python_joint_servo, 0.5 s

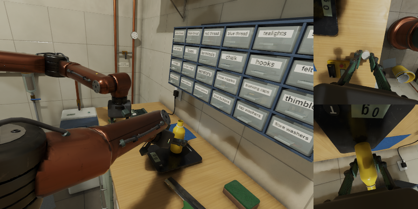R joints 80 37 -80 59 -129 24 -134, 879 -50 85, 80 31 -51, -36 93 0, 50. L joints 78 37 -71 87 83 -87 143, 655 91 47, 0 0 -100, -98 19 0, 28. Torso joints 405. Camera 522 -536 484, 41 83 -38, 91 -41 8
right.servo_j([1.398, 0.638, -1.405, 1.037, -2.253, 0.415, -2.340])
right.gripper.move(0.050)
left.servo_j([1.367, 0.652, -1.236, 1.511, 1.444, -1.524, 2.496])
left.gripper.move(0.028)
torso.move(0.405)

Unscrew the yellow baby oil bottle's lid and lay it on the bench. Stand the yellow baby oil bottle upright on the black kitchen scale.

right.servo_j([1.386, 0.627, -1.402, 1.020, -2.272, 0.404, -2.332])
right.gripper.move(0.041)
left.servo_j([1.366, 0.652, -1.263, 1.514, 1.440, -1.495, 2.501])
left.gripper.move(0.000)
